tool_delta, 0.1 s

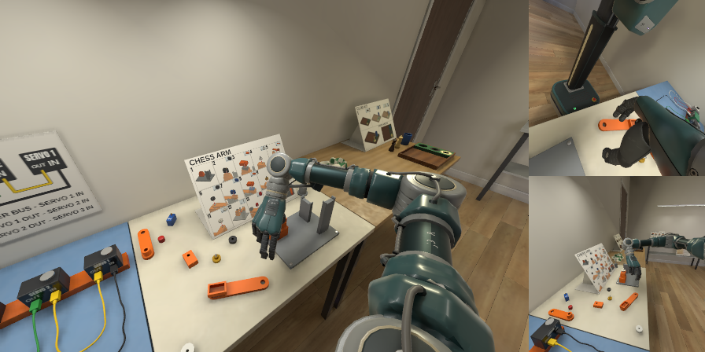R 24 471 371, -1 100 -3, -35 -3 -94, 59, tips 15 10 124, 24 83 126, 6 83 125, -10 41 66, -21 39 59. Base. Head -44 33. Camera 1370, 0 54 84, 100 0 0

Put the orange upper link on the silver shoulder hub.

R486549530500500473501t500499500i500500500m500500500r500500500l500500500 B500500500 E500500
